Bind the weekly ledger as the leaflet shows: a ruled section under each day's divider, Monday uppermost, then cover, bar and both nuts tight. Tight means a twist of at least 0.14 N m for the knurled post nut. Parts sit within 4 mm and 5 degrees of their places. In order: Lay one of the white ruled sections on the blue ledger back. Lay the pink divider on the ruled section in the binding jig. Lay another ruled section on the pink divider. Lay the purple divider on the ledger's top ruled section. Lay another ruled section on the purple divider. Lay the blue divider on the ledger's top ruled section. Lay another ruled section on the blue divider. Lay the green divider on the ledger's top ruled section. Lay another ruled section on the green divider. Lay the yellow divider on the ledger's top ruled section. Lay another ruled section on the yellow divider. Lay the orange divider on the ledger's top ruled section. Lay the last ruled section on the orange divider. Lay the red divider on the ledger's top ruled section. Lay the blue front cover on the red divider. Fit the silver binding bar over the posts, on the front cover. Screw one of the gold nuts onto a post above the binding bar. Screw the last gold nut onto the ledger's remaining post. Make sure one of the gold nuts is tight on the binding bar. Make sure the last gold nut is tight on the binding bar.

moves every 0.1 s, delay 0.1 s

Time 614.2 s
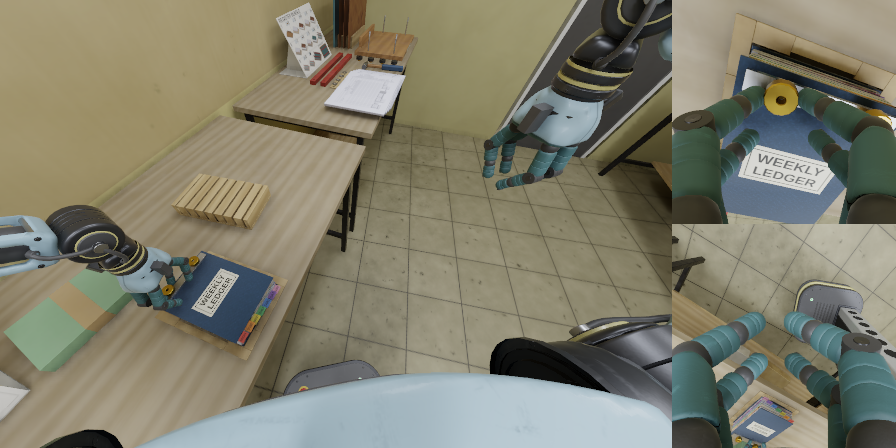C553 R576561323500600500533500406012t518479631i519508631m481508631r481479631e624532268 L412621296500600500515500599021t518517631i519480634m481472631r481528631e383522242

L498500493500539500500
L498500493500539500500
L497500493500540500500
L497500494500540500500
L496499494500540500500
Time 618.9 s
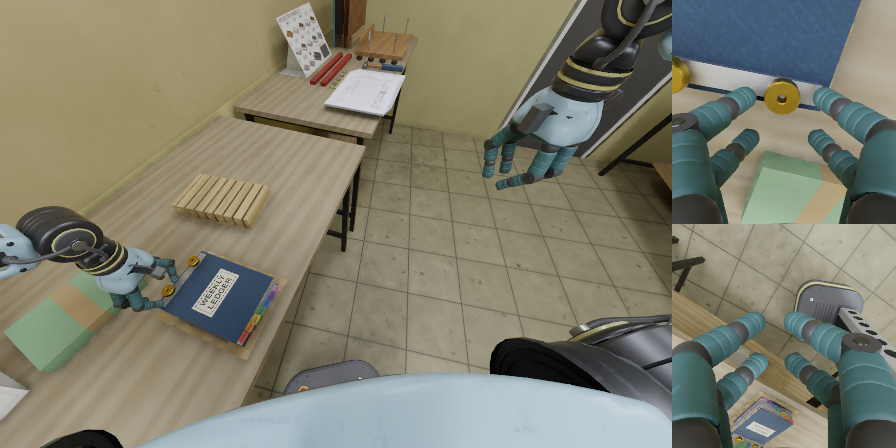C553 R576561323500600500533500406012t518479631i519508631m481508631r481479631e624532268 L404621297500600500494500400040t519529631i519472631m481472631r481528631e379530234

L503500489500439500500
L505499490500435500500
L506499491500434500500
L508499492500433500500
L509499493500433500500
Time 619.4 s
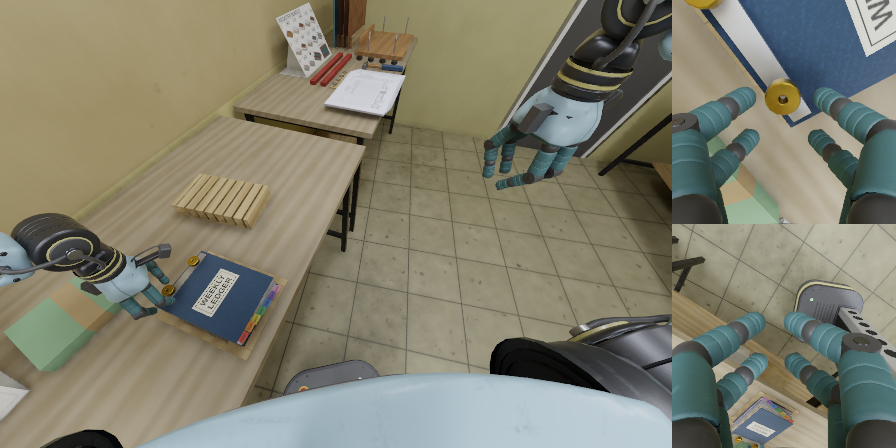C553 R576561323500600500533500406012t518479631i519508631m481508631r481479631e624532268 L406621294500600500572500431040t519529631i519472631m481472631r481528631e379529232

L510499494500433500500
L510499496500433500500
L510500499500433500500
L511500501500433500500e504491512
L511500503500433500500
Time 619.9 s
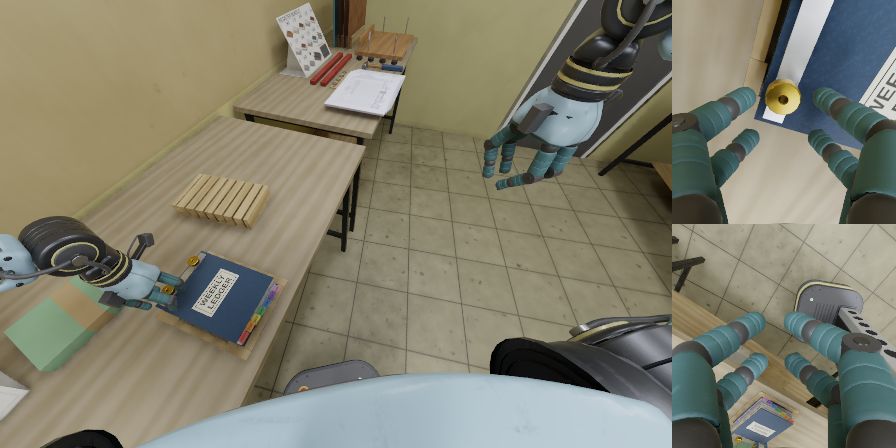C553 R576561323500600500533500406012t518479631i519508631m481508631r481479631e624532268 L409621293500600499599500516040t519529631i519472631m481472631r481528631e379527234

L510499505500433500500
L508499506500433500500
L506500508500433500500
L505500508500433500500
L503500509500433500500
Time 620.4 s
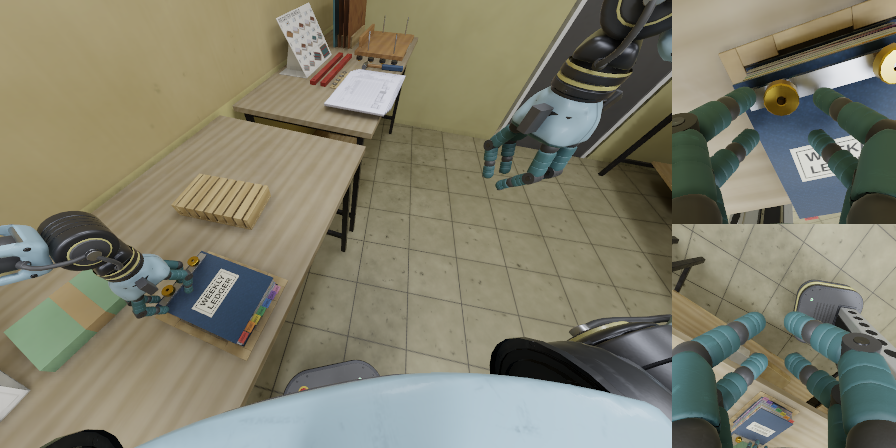C553 R576561323500600500533500406012t518479631i519508631m481508631r481479631e624532268 L412621295500600499547501588040t519529631i519472631m481472631r481528631e382524240

L501500509501433500500
L499500509501433500500
L498499509500433500500
L496499509500434500500
L495500508500434500500
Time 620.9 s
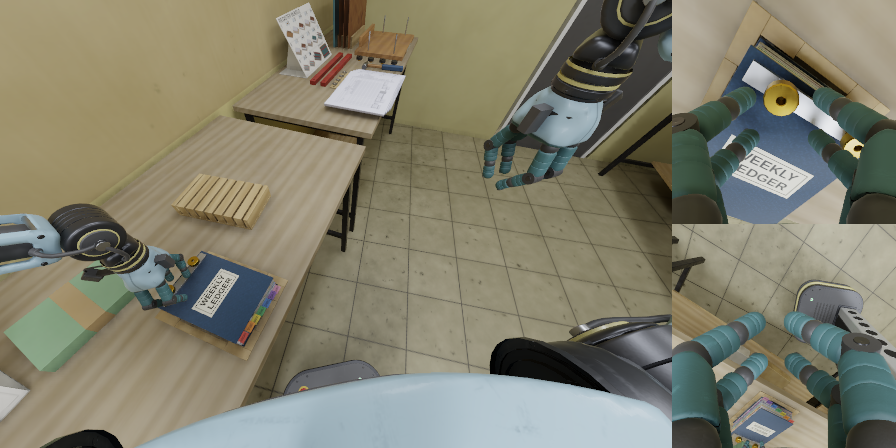C553 R576561323500600500533500406012t518479631i519508631m481508631r481479631e624532268 L412621299501600500458500591040t519529631i519472631m481472631r481528631e384521244

L493500506500434500500
L491500504500433500500
L490499503500433500500
L489499501500433500500
L489499499500433500500
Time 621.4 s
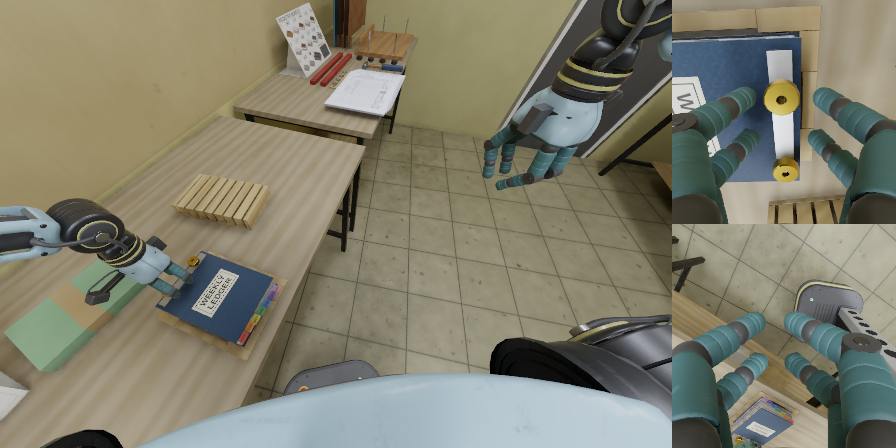C553 R576561323500600500533500406012t518479631i519508631m481508631r481479631e624532268 L409621301501600500403501522040t519529631i519472631m481472631r481528631e386518247

L489499497500433501500
L490499495500433501500
L491499494500435501500
L493500494500444500500
L494499495500455500500
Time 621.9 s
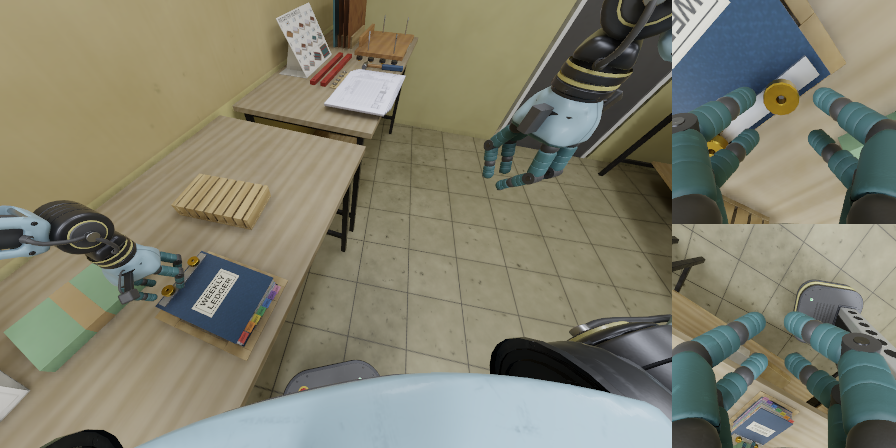C553 R576561323500600500533500406012t518479631i519508631m481508631r481479631e624532268 L406621300500600500422500438040t519529631i519472631m481472631r481528631e389513247

L496499496500472500500
L498499497500485500500
hold
hold
L500500499
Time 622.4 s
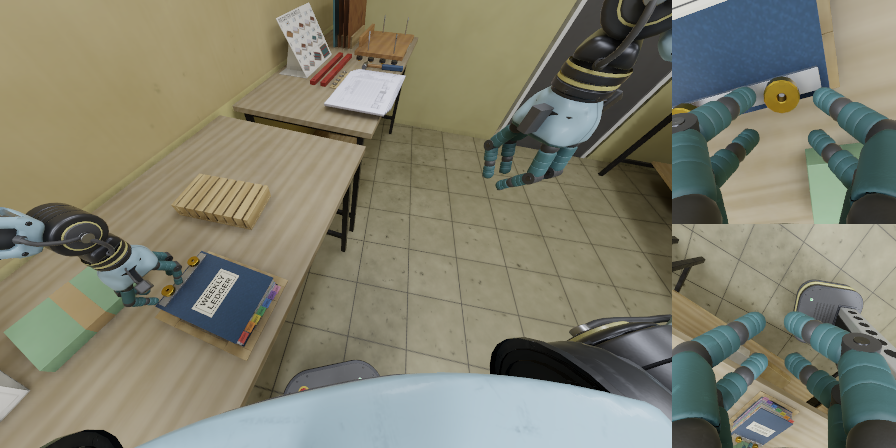C553 R576561323500600500533500406012t518479631i519508631m481508631r481479631e624532268 L405621299500600500440500420040t519529631i519472631m481472631r481528631e391511248

hold
Lt500488500i500508501
hold
Li500508500
Li500509499
Li500510499
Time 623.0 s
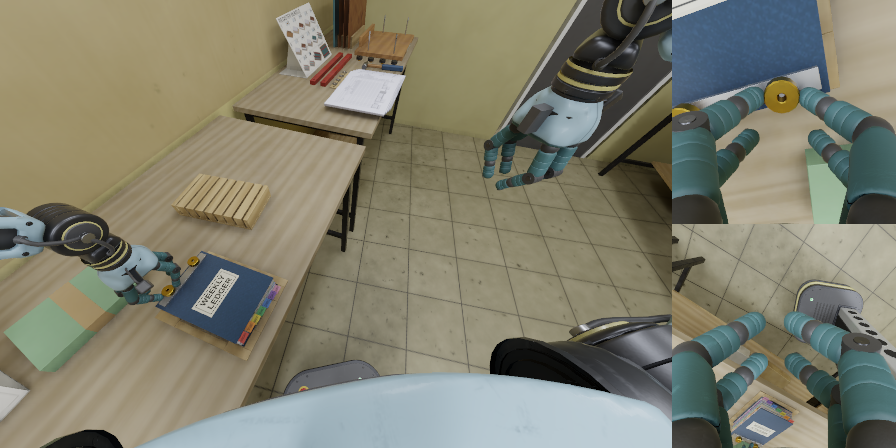C553 R576561323500600500533500406012t518479631i519508631m481508631r481479631e624532268 L405621299500600500440500420022t519518632i519480633m481472631r481528631e391511248

Lt500497499
hold
Lt499495498
Lt499494498
Lt499493498
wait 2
L500500500500506500500
L501500501500513500500
L502500502500523500500
L503500502500531500500
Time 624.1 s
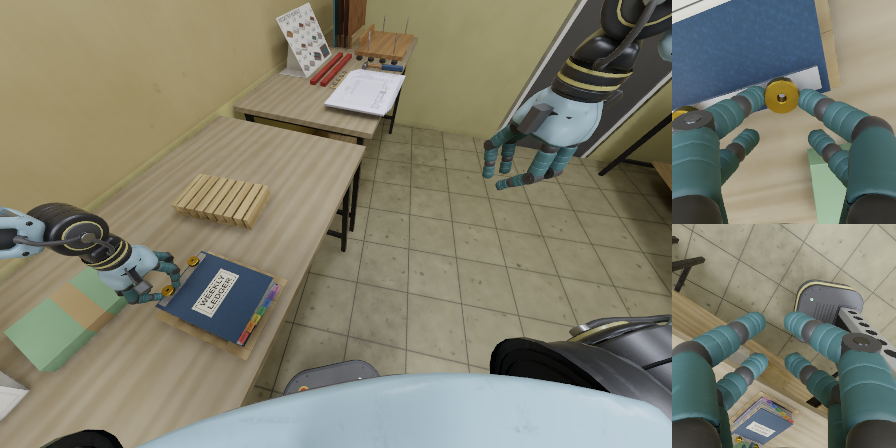C553 R576561323500600500533500406012t518479631i519508631m481508631r481479631e624532268 L405621299500600500434500425021t518517631i519480633m481472631r481528631e390512248

L504500502500536500500
L505500502500538500500
L506500502501538500500
L506500501501538500500
L506500501500538500500
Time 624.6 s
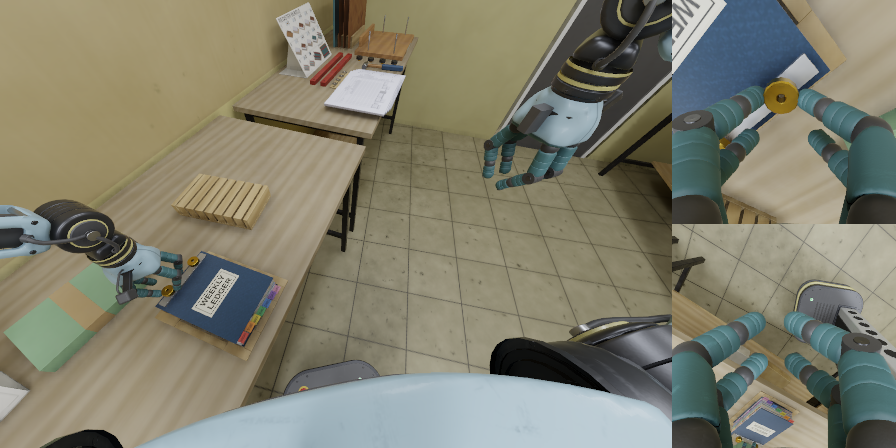C553 R576561323500600500533500406012t518479631i519508631m481508631r481479631e624532268 L407621300500600500406500465021t518516631i519480633m481472631r481528631e388515247

L506500500500539500500
L507500499500539500500
L506499499500539500500
L506499498500538500500
L506499498500538500500
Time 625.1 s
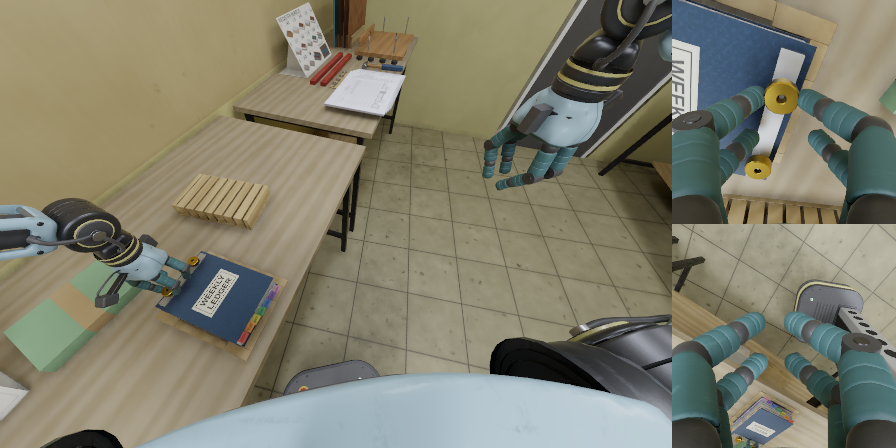C553 R576561323500600500533500406012t518479631i519508631m481508631r481479631e624532268 L409621301500600500402500518021t518516631i519480633m481472631r481528631e387517247

L506500497500538500500
L506500496500539500500
L506500496501539500500
L506500495501539500500
L505499494500538500500
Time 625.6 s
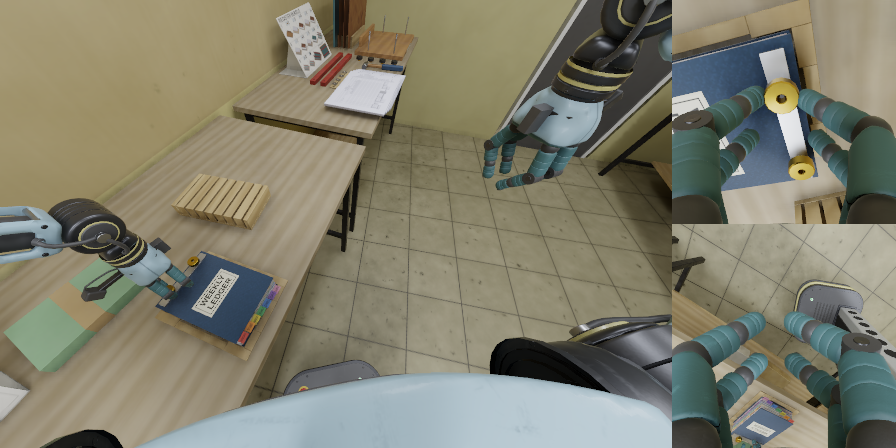C553 R576561323500600500533500406012t518479631i519508631m481508631r481479631e624532268 L411621300500600500424500565021t518516631i519480633m481472631r481528631e385519246

L504499494500538500500
L504500493500538500500t501500500
L503500493500539500500t502500500
L502500493500539500500t503500499
L501500493500539500500t503498499
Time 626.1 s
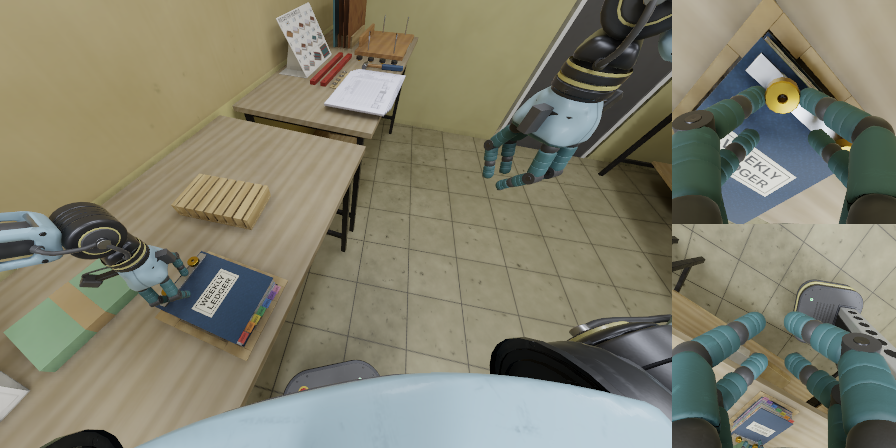C553 R576561323500600500533500406012t518479631i519508631m481508631r481479631e624532268 L412621298500600500468500595022t519519632i519481633m481472631r481528631e384521244

L500500493500538500500t501496498
L499500493500538500500t499494499
L499500493500539500500
L498499493500539500500
L498499493500539500500
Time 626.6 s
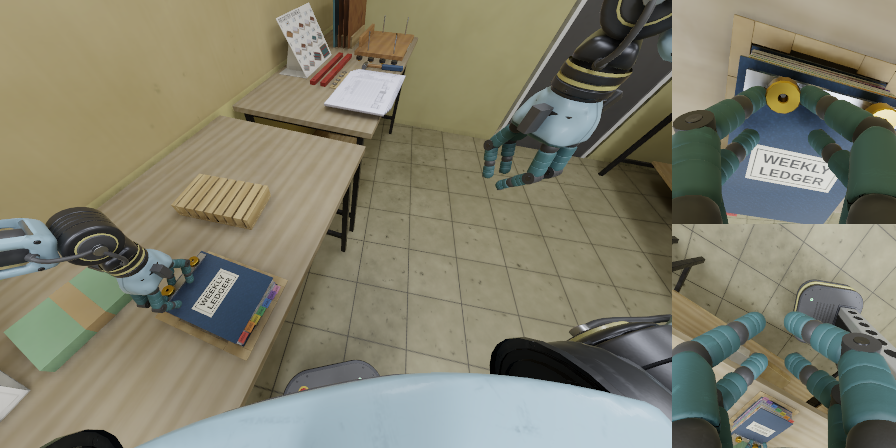C553 R576561323500600500533500406012t518479631i519508631m481508631r481479631e624532268 L412621296500600500520500598021t520518631i519481633m481472631r481528631e382522241

L497500493500538500500t498498499
L497500494500538500500t497497499
L497500494500538500500t497496498
L496500494500539500500t498494498
L496500494500539500500t500493498
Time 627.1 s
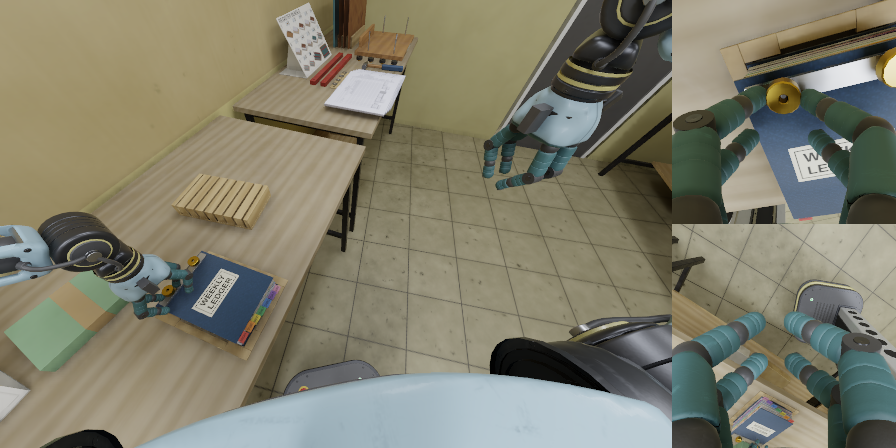C553 R576561323500600500533500406012t518479631i519508631m481508631r481479631e624532268 L411621294500600500567500574021t517518631i519481633m481472631r481528631e381524238

L496500494500539500500t502493498
L496499495500539500500
L495499496500539500500
L494500497500539500500
L494500498500538500500
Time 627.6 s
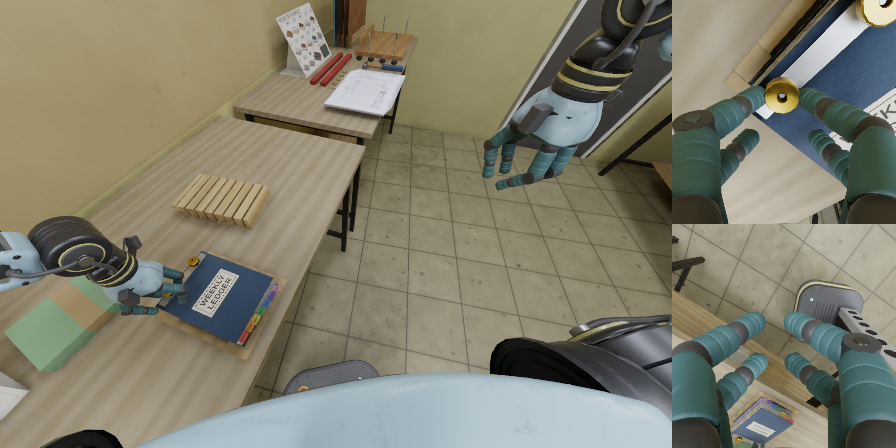C553 R576561323500600500533500406012t518479631i519508631m481508631r481479631e624532268 L410621293500600500596500529021t519517631i519480633m481472631r481528631e380526234

L493500498500538500500
L493500499500538500500
L493500500500539500500
L494500501500539500500
L494500501500539500500
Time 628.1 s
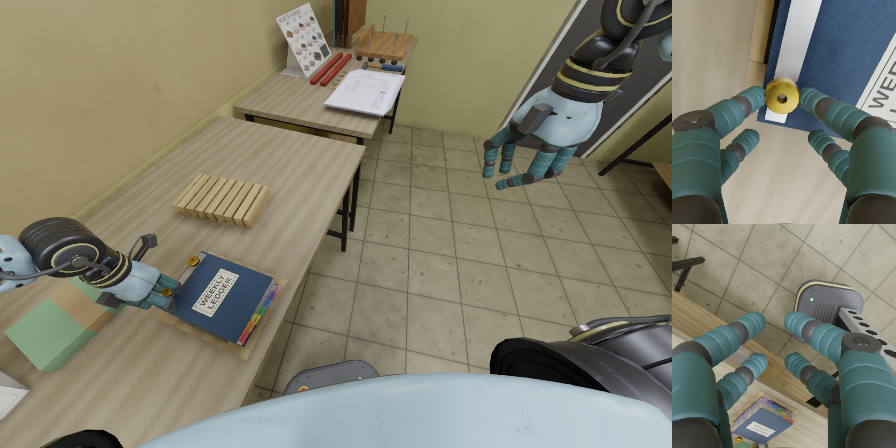C553 R576561323500600500533500406012t518479631i519508631m481508631r481479631e624532268 L407621293500600500597500477021t519517631i519480633m481472631r481528631e379528233

L494500502500539500500
L494500502500539500500
L494499503500538500500
L495499503500538500500
L495499503500538500500
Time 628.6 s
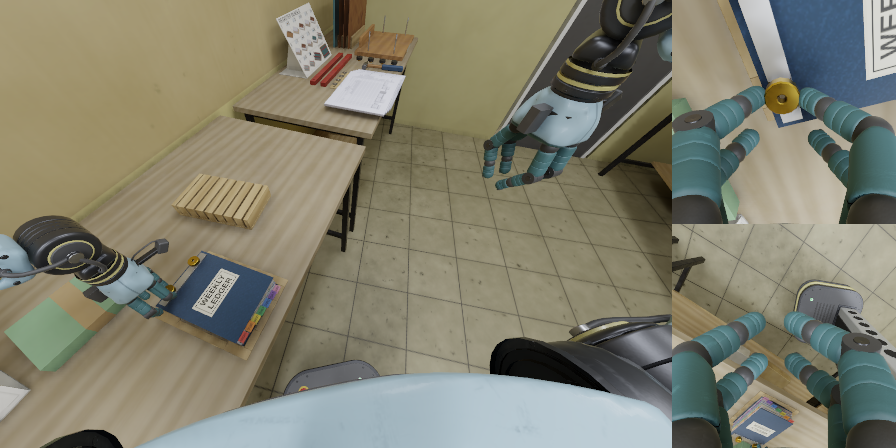C553 R576561323500600500533500406012t518479631i519508631m481508631r481479631e624532268 L405621294500600500572500431021t519517631i519480633m481472631r481528631e379529232

L496500504500539500500
L496500504500539500500
L497499504500539500500
L498499504500539500500
L498499504500537500500
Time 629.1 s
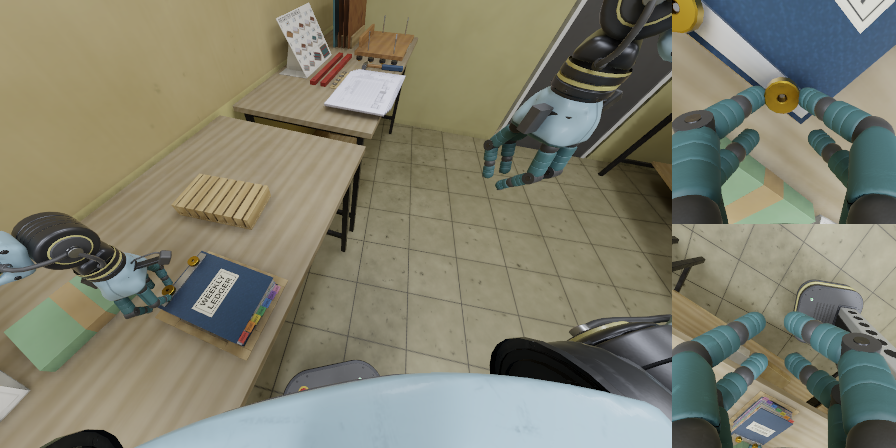C553 R576561323500600500533500406012t518479631i519508631m481508631r481479631e624532268 L404621295499600500527500404021t519517631i519480633m481472631r481528631e378530233

L499499504500532500500
L500499503500526500500
L500500502500517500500
hold
hold
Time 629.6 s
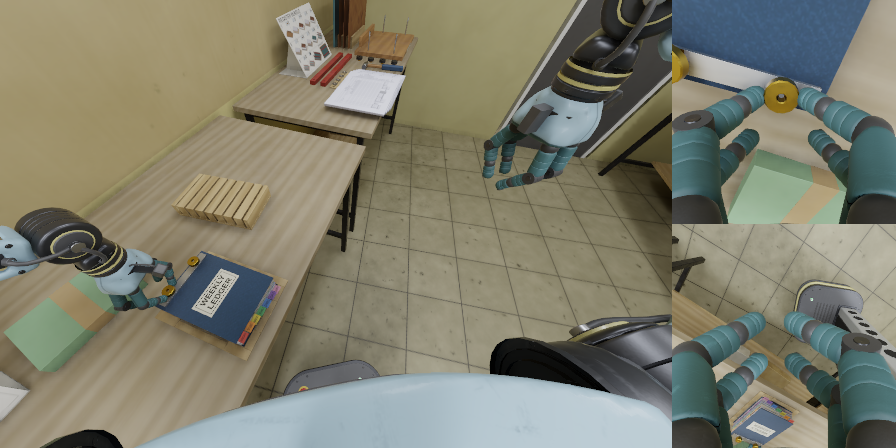C553 R576561323500600500533500406012t518479631i519508631m481508631r481479631e624532268 L404621297499600500489500401021t519517631i519480633m481472631r481528631e379530234

hold
hold
Lt500510500i500493500
Lt500514499i500490500
Lt500514499i500490500
Lt500509500i500494499
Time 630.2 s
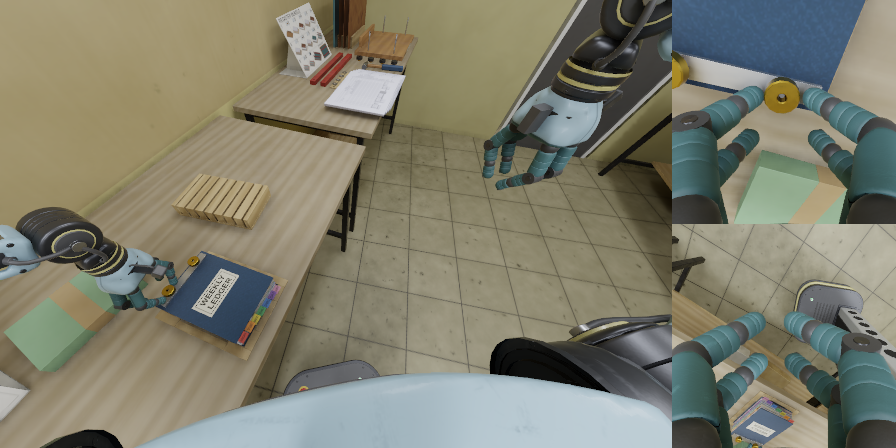C553 R576561323500600500533500406012t518479631i519508631m481508631r481479631e624532268 L404621297499600500487500401038t519527630i519473633m481472631r481528631e379530234

Lt500501500i500499498
Lt500498501i500501498
Lt500497501
hold
hold
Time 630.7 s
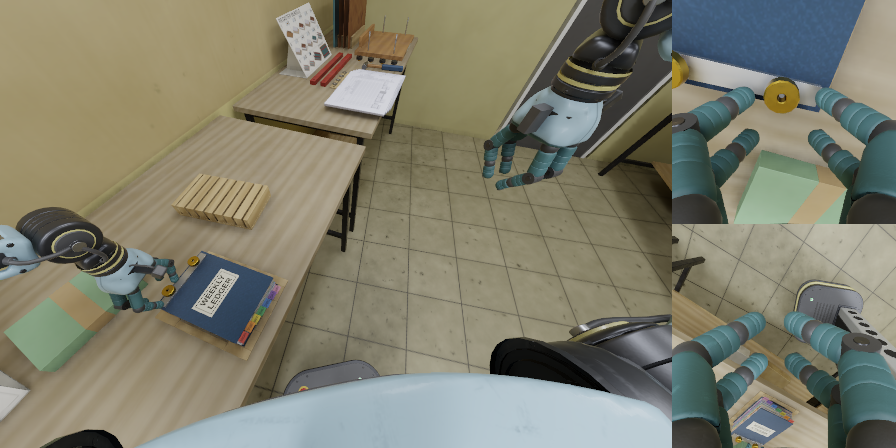C553 R576561323500600500533500406012t518479631i519508631m481508631r481479631e624532268 L404621297499600500487500401041t519529631i519471631m481472631r481528631e379530235

Lt500499500
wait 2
L500499497500490500500
L500499495500478500500
L501499492500461500500
L503499490500448500500
L504499490500439500500
